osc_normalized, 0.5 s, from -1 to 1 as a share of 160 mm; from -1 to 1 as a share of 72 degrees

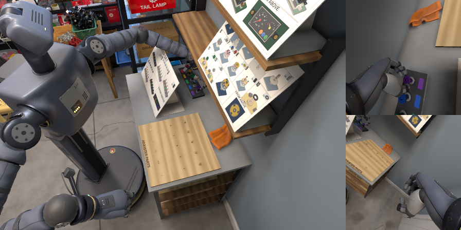R 442 -301 352, 0 1 -100, 76 65 0, 11, tips 17 28 107, 17 66 108, 6 43 74, -10 40 66, -21 39 60. L 516 559 75, -14 3 -99, -97 17 14, 29, tips 14 -25 124, 24 -68 125, 7 -69 126, -10 -41 59, -22 -41 54. Base. Camera 661 -401 1082, -19 55 -81, 95 31 -1

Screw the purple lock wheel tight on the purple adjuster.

[0.000, 0.000, 0.000, 0.000, 0.000, 0.000, 0.76, 0.000, 0.000, 0.000, 0.000, 0.000, 0.000, 0.000, 0.000, 0.000, 0.000, 0.000, 0.000, 0.000, 0.000, 0.000, 0.003, 0.001, -0.004, -0.004, 0.000, 0.575, 0.39, 0.000, 0.000, 0.000, 0.000, 0.000, 0.000, 0.000, 0.000, 0.000, 0.001, 0.002, 0.036, 0.003, 0.010, 0.030, 0.000, 0.000, 0.000]
